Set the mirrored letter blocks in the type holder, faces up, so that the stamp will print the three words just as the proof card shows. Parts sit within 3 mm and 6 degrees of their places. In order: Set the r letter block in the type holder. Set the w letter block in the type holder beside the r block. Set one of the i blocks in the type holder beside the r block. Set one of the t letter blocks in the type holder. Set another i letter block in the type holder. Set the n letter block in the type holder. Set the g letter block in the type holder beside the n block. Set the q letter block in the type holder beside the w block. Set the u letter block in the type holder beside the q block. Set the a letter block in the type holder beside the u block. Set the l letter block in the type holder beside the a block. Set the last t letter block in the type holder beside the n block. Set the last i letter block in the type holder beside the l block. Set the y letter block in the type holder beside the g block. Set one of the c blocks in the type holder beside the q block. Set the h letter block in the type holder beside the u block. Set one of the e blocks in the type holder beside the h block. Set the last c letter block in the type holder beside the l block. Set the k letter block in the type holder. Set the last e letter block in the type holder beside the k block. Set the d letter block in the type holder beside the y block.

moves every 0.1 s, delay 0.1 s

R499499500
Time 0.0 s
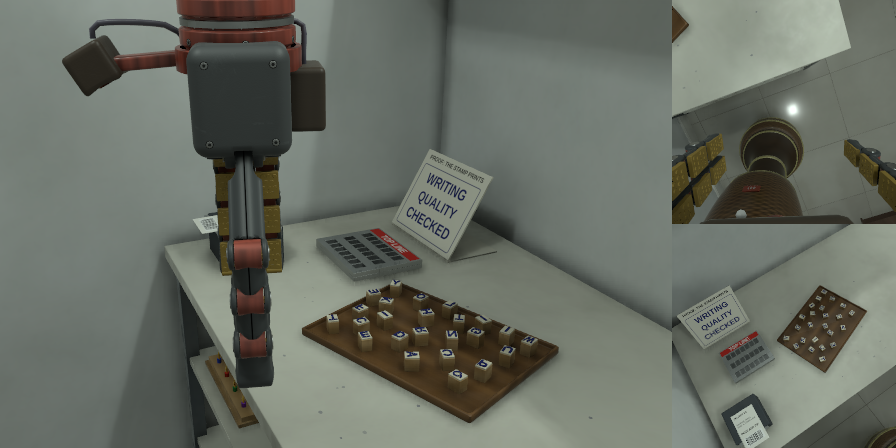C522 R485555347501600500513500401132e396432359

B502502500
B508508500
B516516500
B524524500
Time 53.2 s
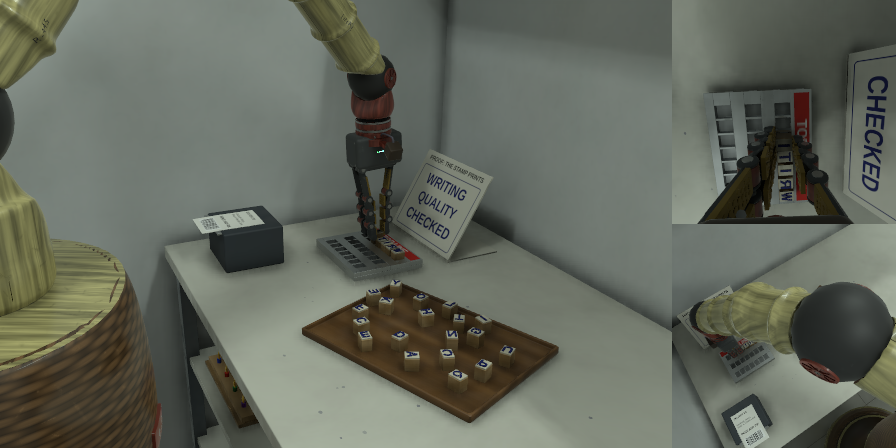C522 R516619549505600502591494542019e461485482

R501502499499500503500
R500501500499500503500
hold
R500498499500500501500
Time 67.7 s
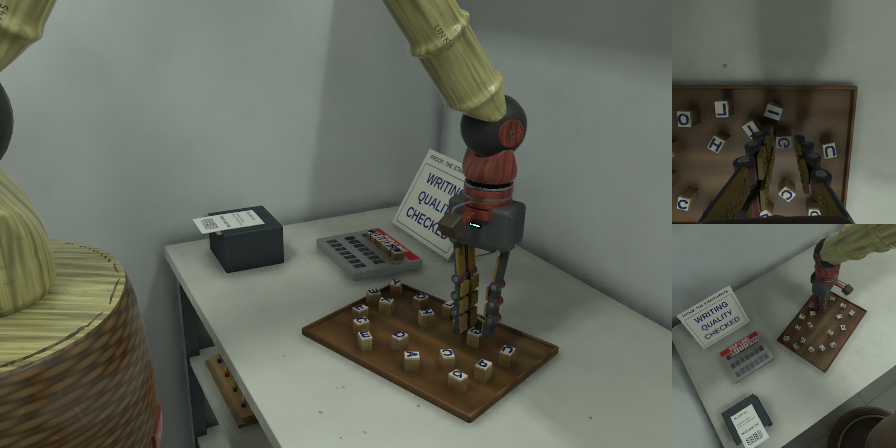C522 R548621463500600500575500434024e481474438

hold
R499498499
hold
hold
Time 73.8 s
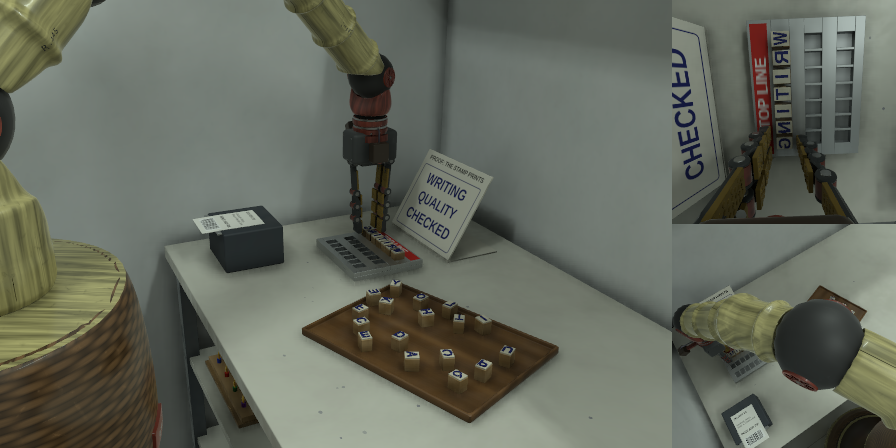C522 R512619559500600500409500458027e460490487

R505467469500487500500
R508474456500482501500
R510484448499478501500
R511490445499477500500
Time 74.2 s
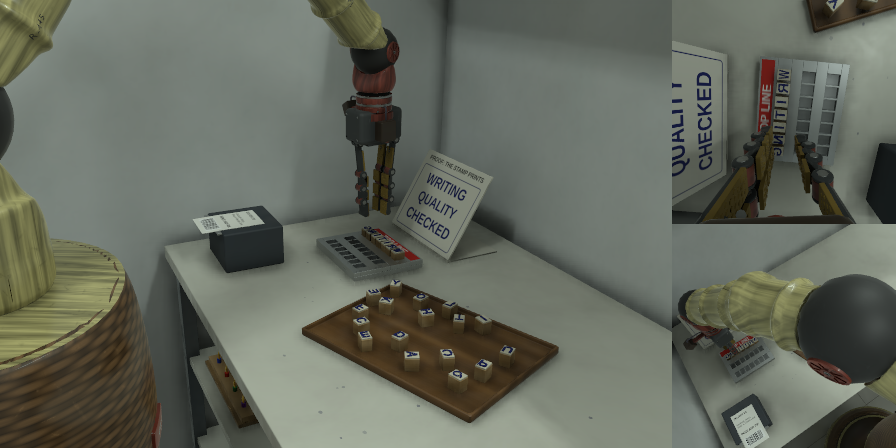C522 R514607547501600501418501443028e459478478

R510493445499476500500
R509495445500476501500
R510496445500476501500
R510497444499476500500
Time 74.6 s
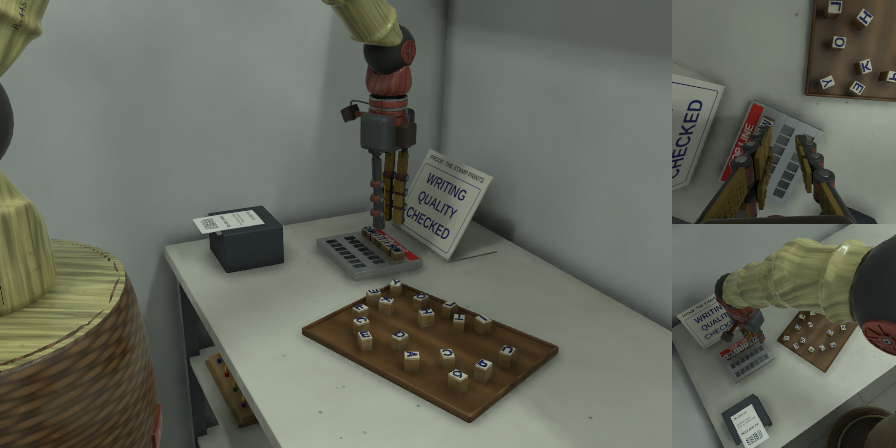C522 R519604524500600501442501419028e461469466

R510497444499476500500
R510498444499477500500
R510498445499477500500
R510498445499476500500
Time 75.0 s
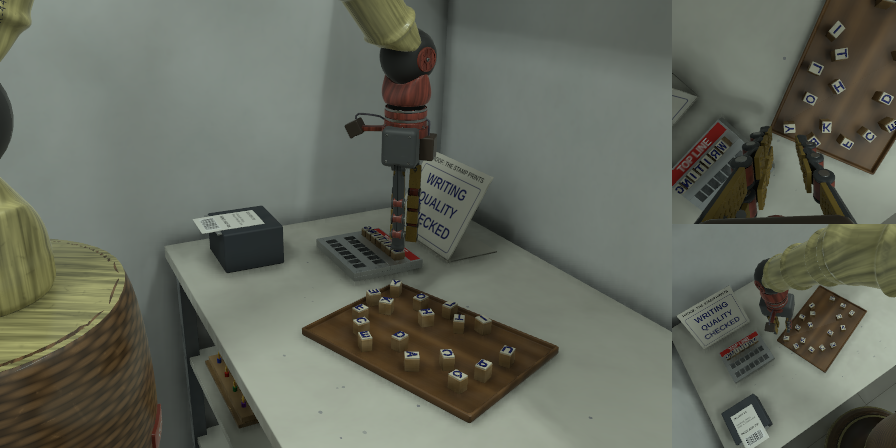C522 R524604501500600501473501404028e463463453

R510498445499476500500
R509499445499477500500
R510499447500477499500
R509500449500478500500
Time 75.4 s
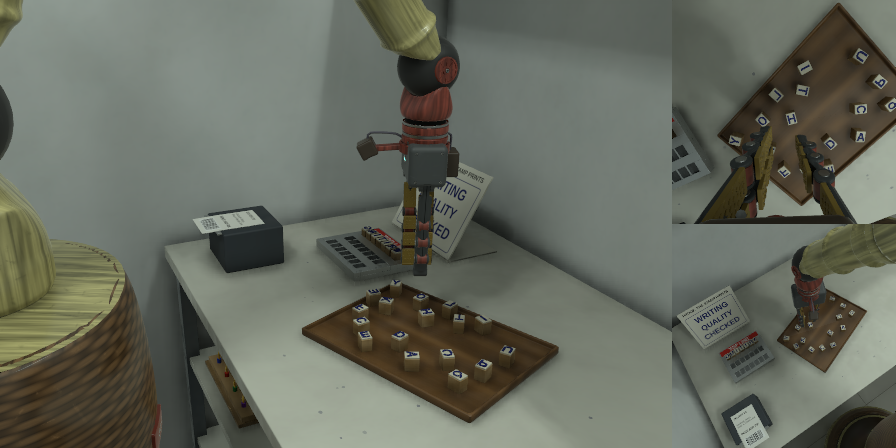C522 R528604478500600501507501400028e464459442

R508501451499479500500
R508503454499480500500
R508505457499481499500
R508506459499482499500
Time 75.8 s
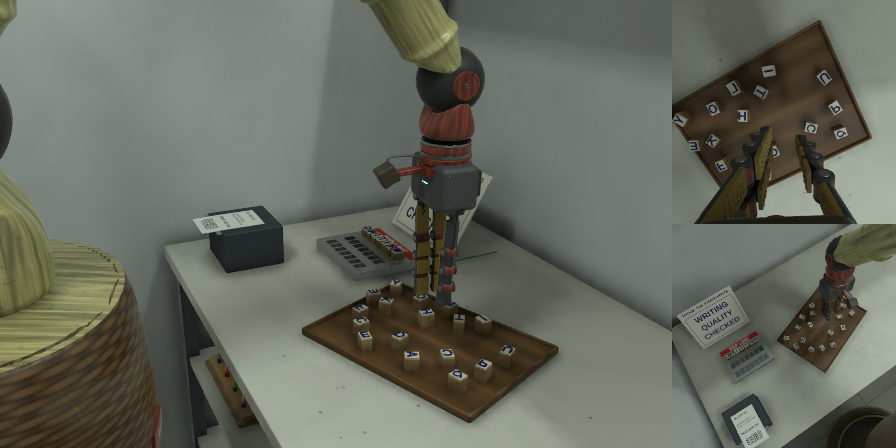C522 R532605457500600501538501407028e467458432

R507508463499484500500
R506511467499486500500
R504515473500489500500
R502518481500492499500
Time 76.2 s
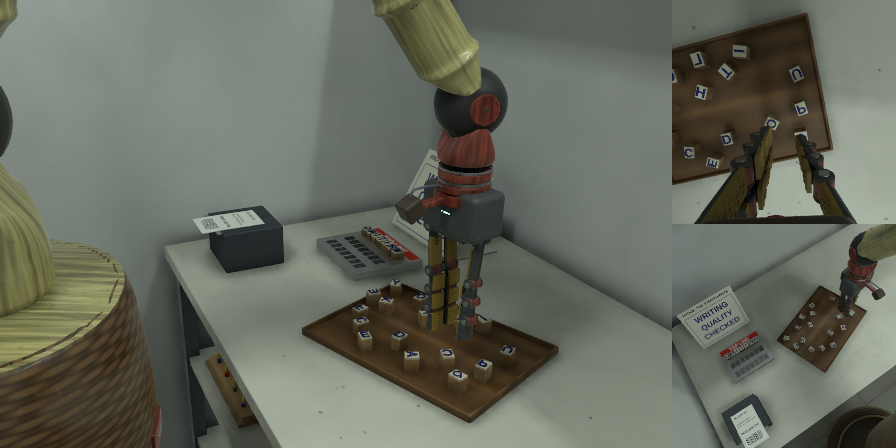C522 R536609442500600500559500419028e470460425

R501517489499496499500
R500512495
R499507498
R499503499
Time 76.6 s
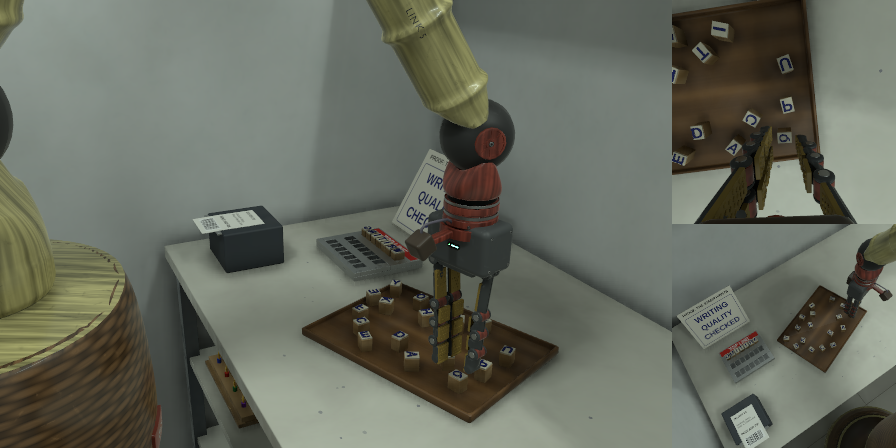C522 R537617437500600500565500424028e474464423

hold
R499498499
hold
R499500499500499500500
R500504498
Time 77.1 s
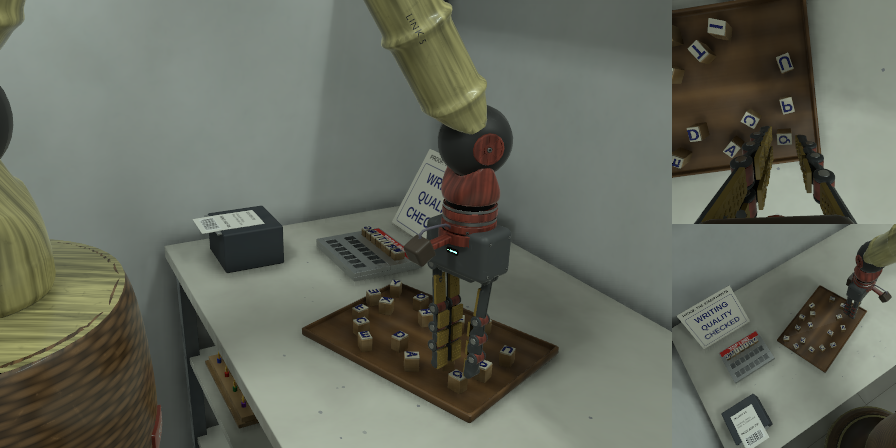C522 R537618436500600500564499424028e475465423

R501508498
R500508498
R499506499501500500481
R499502499
